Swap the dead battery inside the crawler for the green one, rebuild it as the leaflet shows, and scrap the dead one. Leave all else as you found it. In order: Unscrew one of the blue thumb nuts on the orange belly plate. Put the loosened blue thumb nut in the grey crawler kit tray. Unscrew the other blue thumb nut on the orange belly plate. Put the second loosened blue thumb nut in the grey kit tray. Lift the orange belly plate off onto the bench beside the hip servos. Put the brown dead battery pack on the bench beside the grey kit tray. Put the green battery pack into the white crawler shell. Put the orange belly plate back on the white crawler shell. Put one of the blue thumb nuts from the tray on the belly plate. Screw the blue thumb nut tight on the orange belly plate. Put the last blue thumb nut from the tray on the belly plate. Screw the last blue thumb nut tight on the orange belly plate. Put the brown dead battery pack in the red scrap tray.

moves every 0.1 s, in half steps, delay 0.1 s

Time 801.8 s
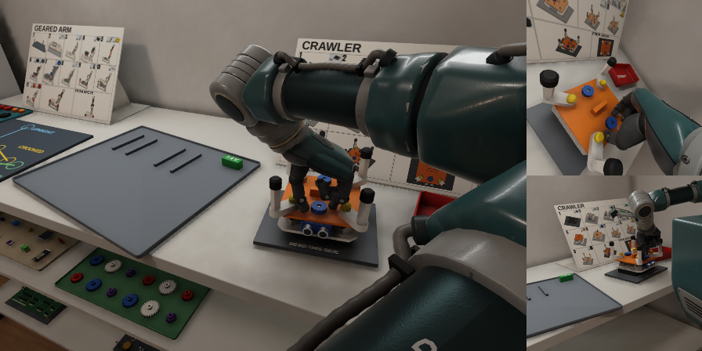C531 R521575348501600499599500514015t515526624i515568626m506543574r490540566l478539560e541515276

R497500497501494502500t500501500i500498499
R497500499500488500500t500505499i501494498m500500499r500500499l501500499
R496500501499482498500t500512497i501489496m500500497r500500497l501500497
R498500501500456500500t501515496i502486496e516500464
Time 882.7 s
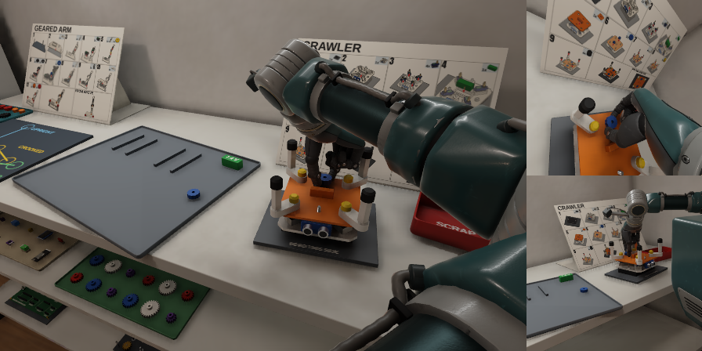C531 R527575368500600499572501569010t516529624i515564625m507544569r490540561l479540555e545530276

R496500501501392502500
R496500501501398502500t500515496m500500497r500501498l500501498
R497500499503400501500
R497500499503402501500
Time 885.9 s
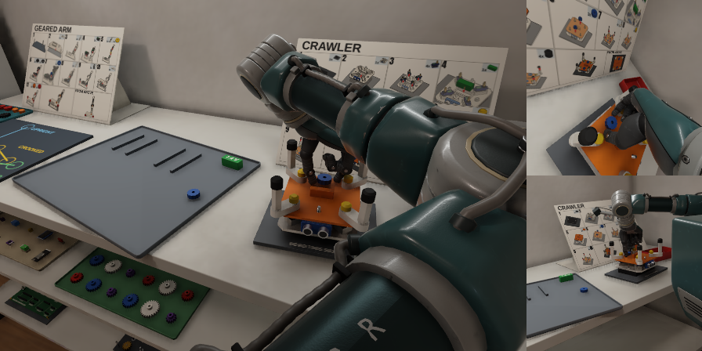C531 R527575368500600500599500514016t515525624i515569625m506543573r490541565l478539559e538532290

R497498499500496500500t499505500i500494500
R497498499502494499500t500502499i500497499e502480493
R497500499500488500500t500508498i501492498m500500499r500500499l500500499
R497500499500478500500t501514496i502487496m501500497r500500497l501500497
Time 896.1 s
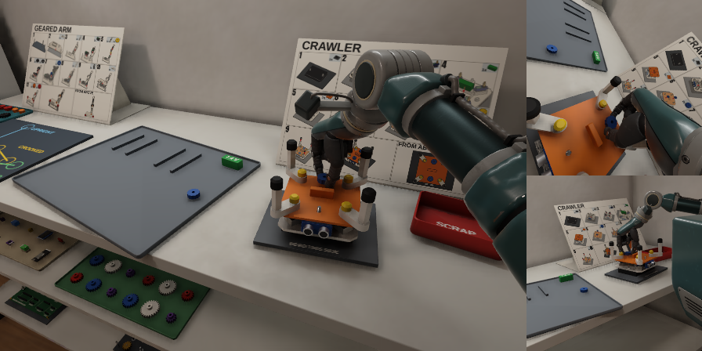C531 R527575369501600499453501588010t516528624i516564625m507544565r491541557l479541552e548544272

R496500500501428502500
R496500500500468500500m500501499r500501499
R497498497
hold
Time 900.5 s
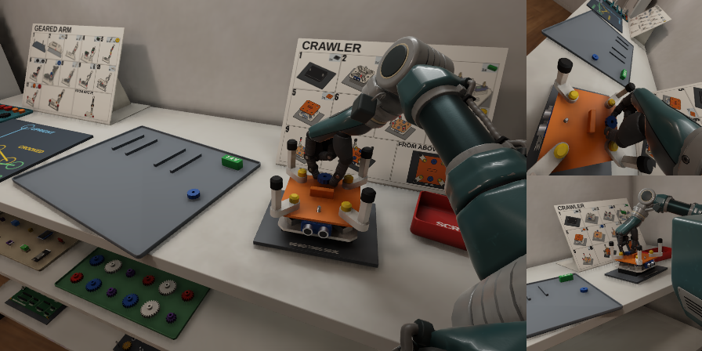C531 R527575369500600500422500562010t516529624i515564625m507544563r490542556l478541551e546547278

R496498500499500498500
hold
R497498499500504500500t500510498i502491498
R497498499500516500500t500502500i500499500
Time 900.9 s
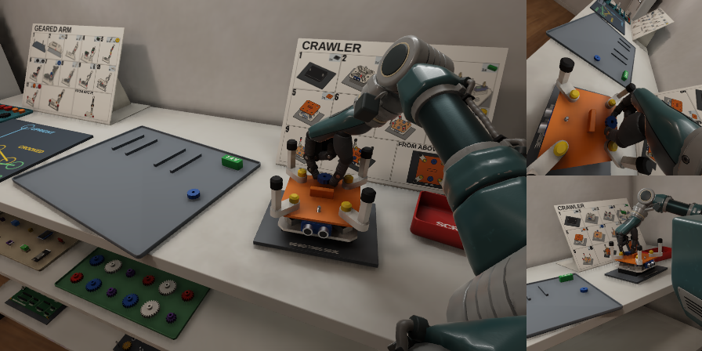C531 R527575369500600499421500562011t516529624i515564625m507545562r490543556l478541551e545547278

R497498499500538500500t500499500i500501500
R497496499499570498500t500499500i500501500
R497496499499592498500t501498500i500502500
R497496499502600499500t501498500i500502500
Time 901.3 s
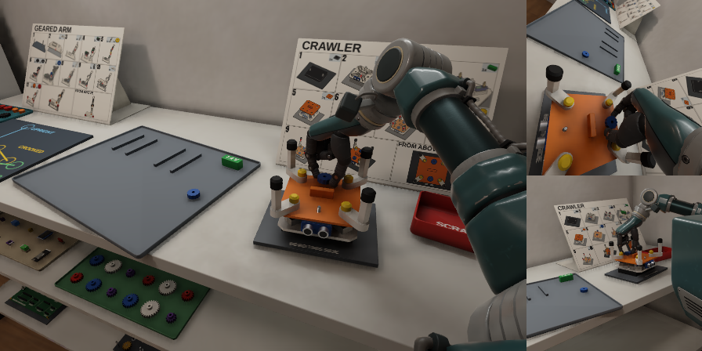C531 R527574369500600499447501585014t515527625i515566625m507545562r490543556l478541551e549545271

R497498499502602499500t501497500i500502500
R496496501500604500500
R496498501500606500500t500499500m500499505r500499502l500500503
R496498501500610500500t499500500i500501500m500499506r500498506l500499503
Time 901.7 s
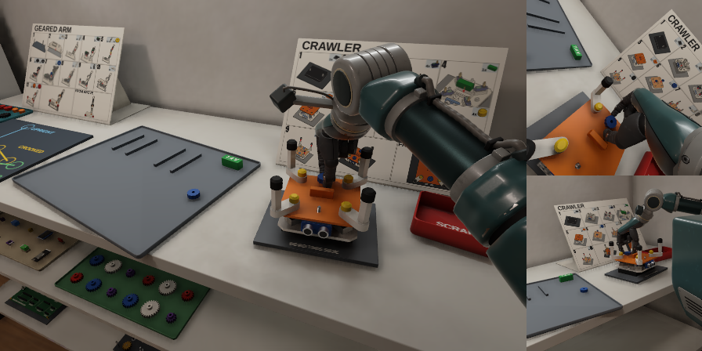C531 R527574368500600499507501600018t516524625i515568625m507545562r490543556l478541551e550541268

R497498499500618500500m500500506r500499504l501498506
R497500499499624498500i500501500m500500503r500497504l500499503
R496502500499626498500m500500502r500498504l501498503e448480592
R495504498499616498500m500500502l501499503e444462582
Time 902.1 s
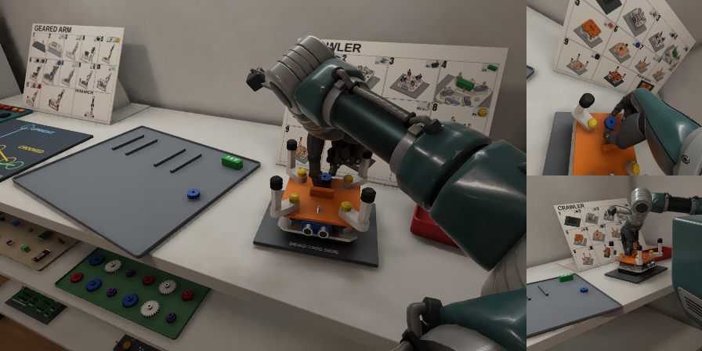C531 R527574368499600500577501563018t515524625i515569625m507544569r490541561l478540556e545537279

R497502497499574498500m500500502e462464550
Rm500500502r500500502
Rm500500502r500501501l500500501
Rm500500502r500501501
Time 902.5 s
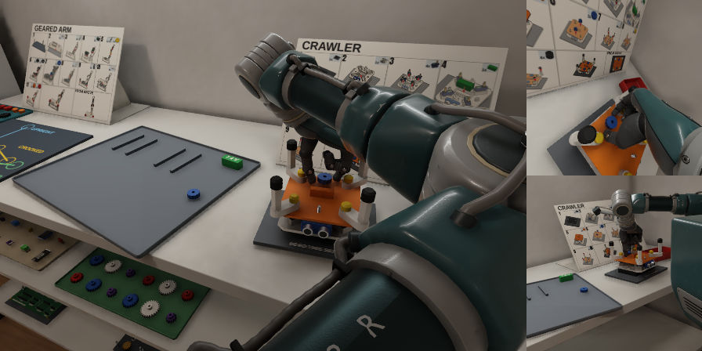C531 R527574368500600500599500514018t515524625i515570625m507544571r490539565l479539559e538531289

Rt500504500i500496500m500500503r500501501
Rt500506500i500495500e498492501
R496500501498498501500t500506500i500495500e497484499
R498500501500496500500t500502499i500499499e499480496
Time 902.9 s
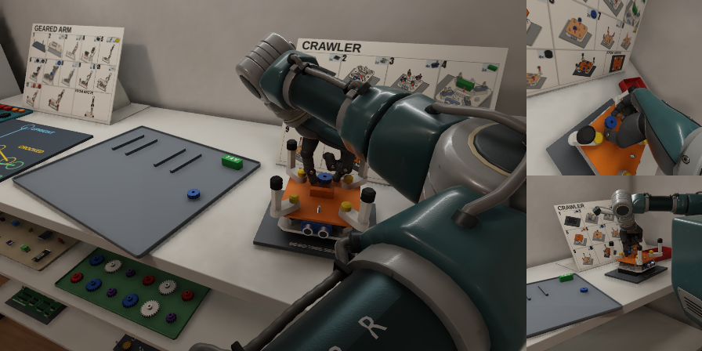C531 R527574368500600500599500514014t515527625i515567626m507544574r490540566l479539559e538530290

R497500499500492500500t500506498i500495498m500500499r500500499l500501500e502484493
R497498499500486500500t501512497i502489497m500500497r500500497l500501498
R498500501500470500500t501516495i502485496l501500497
R498500501500432500500t501515496m500500497r500500497l501501497
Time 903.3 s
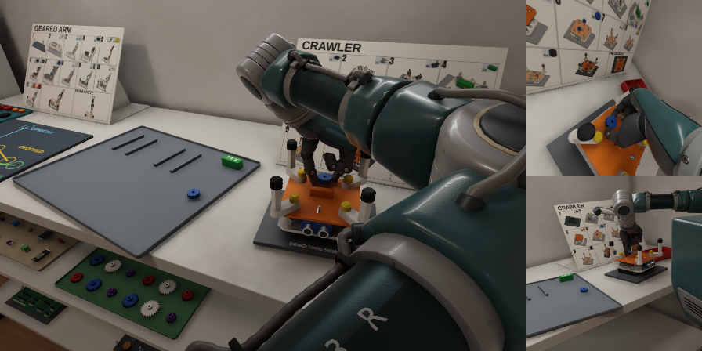C531 R527574368500600499598500520011t515529624i515565625m507544573r490540565l479539559e538527288

R498500501500396500500t501516496m500500497r500500497l501501498
R498500501500378500500m500500497r500500497l500500498
R496500501500378500500m500500497r500500497l500500498
R496500501501386502500m500500497r500500497l500500498
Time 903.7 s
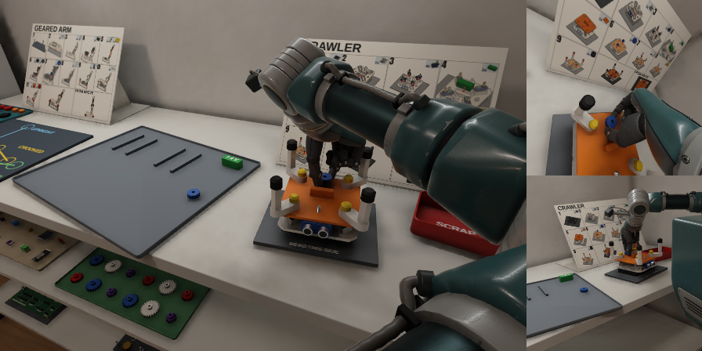C531 R527574368500600499568501574010t515529624i515564625m507544569r490540561l479540555e546530275

R496500501501394502500
R496500501501398502500m500500497r500501498l500501498
R498500501501402502500
R498500501501402502500m500500497r499501498l500501498
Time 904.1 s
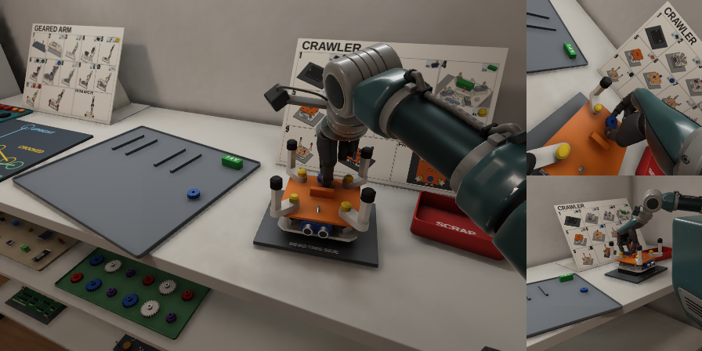C531 R527574368500600498498502600010t515529624i515565625m507544566r491540558l479540553e550538267

R496500501502398499500
R496500500502394499500e471546568
R496500500501420502500m500501499r500502499l500501499
R496500500501460502500
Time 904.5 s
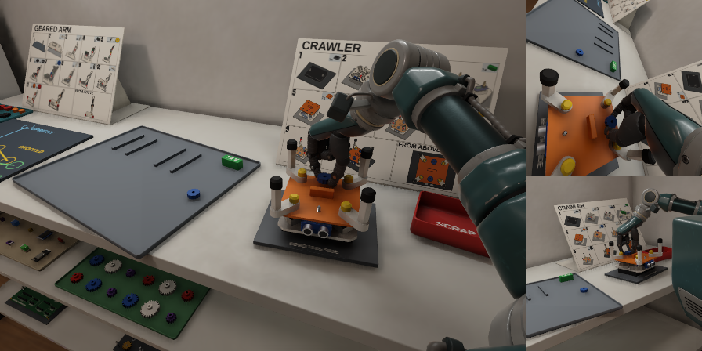C531 R527574369500600499433501574010t516529625i515565625m507544563r490541556l478541551e547545275

R497500497499490498500
hold
R496500500t500514496i502487496
R498500501500510500500t500506499i501494499
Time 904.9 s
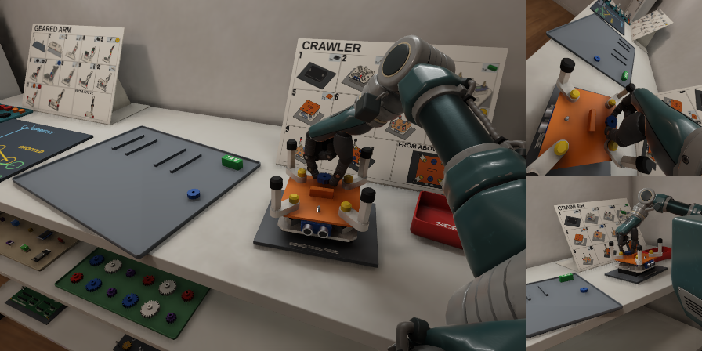C531 R527574369500600500421500562011t515529625i515565625m507545563r490543556l478542550e545547278

R498500501500522500500t501500500i500501500
R498498501499550498500t501499500
R498498501499580498500t501499500i500502500
R497494499500598500500t501498500i500502500
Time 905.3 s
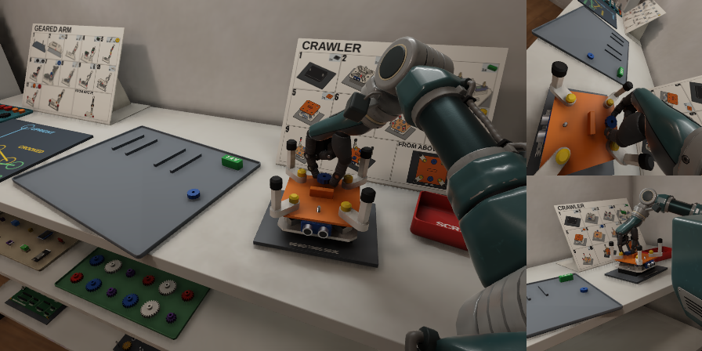C531 R527574369500600499433501574013t515528625i515566625m507545563r490543556l478542550e547547275

R497494497502602499500t501497500i500503500
R496496500502602499500
R494498502502604499500t500497500i500501500m500499504r500499502l500499501
R496498501500608500500t499499500m500499506r500498506l501498505
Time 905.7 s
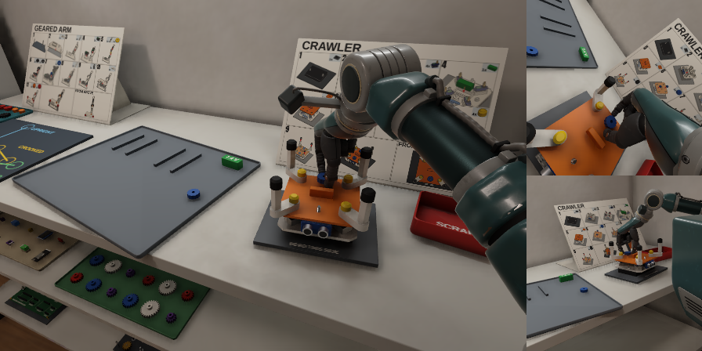C531 R527574369500600499505501600018t516524625i515569625m507545563r490543556l478542550e550542268

R497498499500614500500i500501500r500499505l500498504
R497498499500620500500m499500506r500499503l501498506
R497500499499624498500m499500502r500500502l500500503
R496504500497626499500m500499504r500500502l500500503e442454592
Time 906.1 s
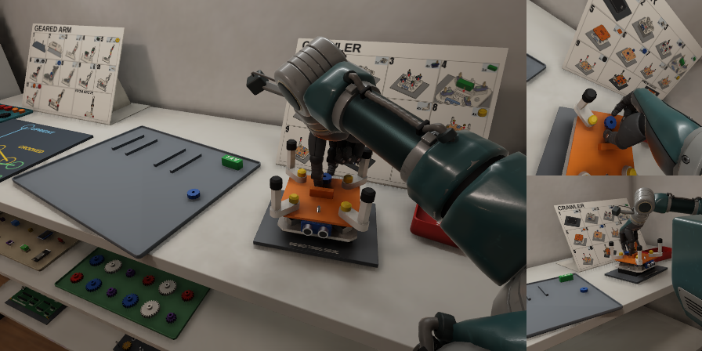C531 R527574368499600500568501573018t515523625i515570625m507544569r490541561l478540555e546538276

R495504498497602499500m500499503r500500502l500500502e446440571
R497498497499554496500r500500502
R499498496m500500502r500500502
R499500498498502501500m500501501r500500502l501500501
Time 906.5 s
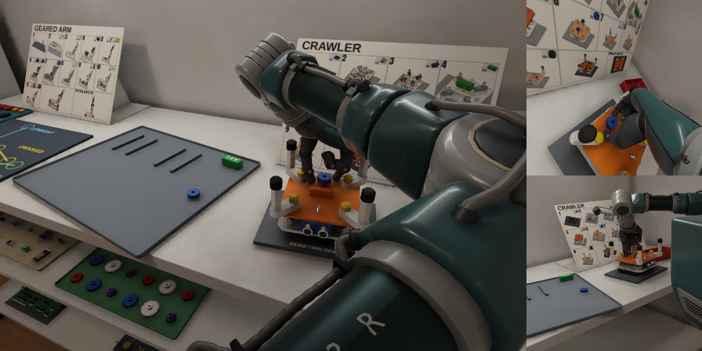C531 R526574369500600500599500515018t515524625i515570625m506543573r490541563l478539559e538530289

hold
Rr500499501
Rt500507499i500496500r500499501
Re499490498
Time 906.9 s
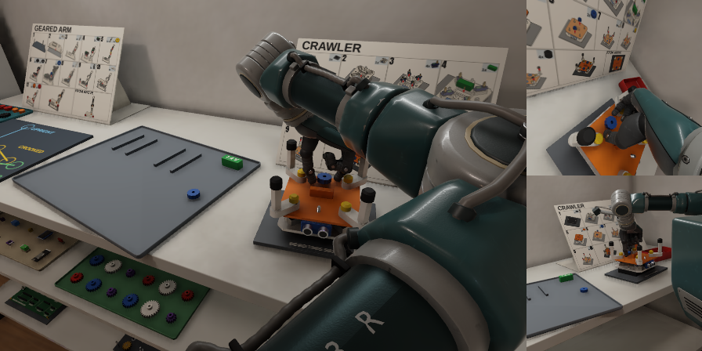C531 R527574368500600499599500514018t515524625i515570625m506544574r490541565l479539560e537530290

R497500499500496500500i500495500
R498498501500494500500t500499500i500495500e500478494
R498500501500490500500t500501500i500499500
R497498499500482500500t501507498i501494498m500500499r500500499l500500499
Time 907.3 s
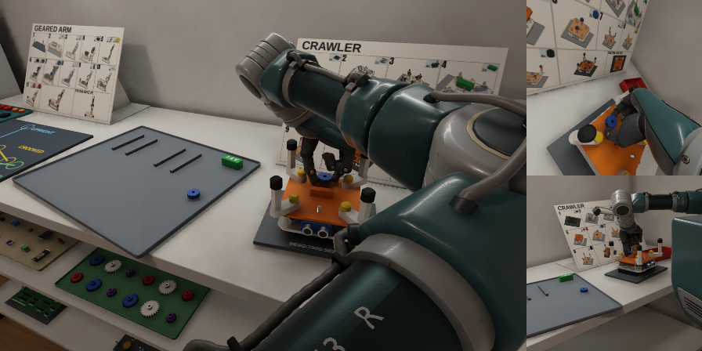C531 R527574368500600499599501516012t515528624i515566626m506544574r490540566l479539560e537527289

R497498499500456500500t501514496i501489496m500500497r500500497l500500497
R498496501500416500500t501516495i502485495
R498494501500388500500i502486496m500500497r500500497
R498494501503380501500m500500497r500500497l501501498
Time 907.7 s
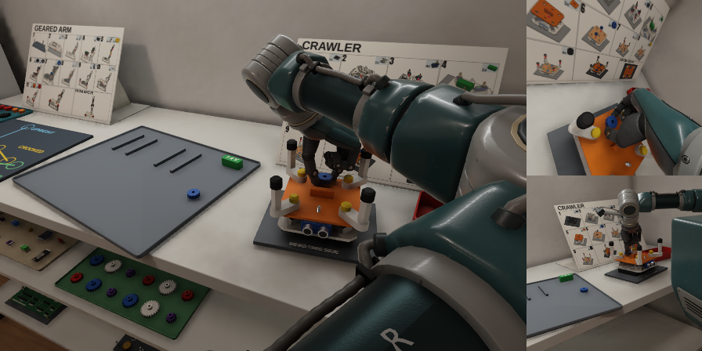C531 R527574368500600498589501546010t516529624i515565625m507544572r490540564l479539557e542527282

R497494503503384501500m500500497l501501498
R497494503503390501500m500500497r500500497l501501498
R497494503503396501500m500500497r500500497l500500498
R496494501501400502500
